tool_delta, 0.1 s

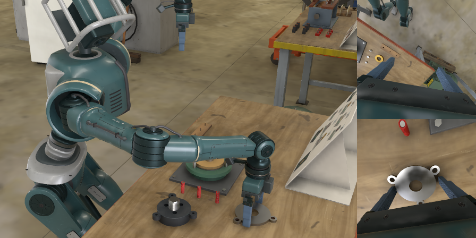R 225 809 1081, 0 100 0, 42 0 91, 110. L 24 528 1747, 0 100 0, 4 0 100, 110. Base. Camera 822, 1 44 90, 100 -2 0

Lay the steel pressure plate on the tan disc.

R500500500500500500460 L500500500
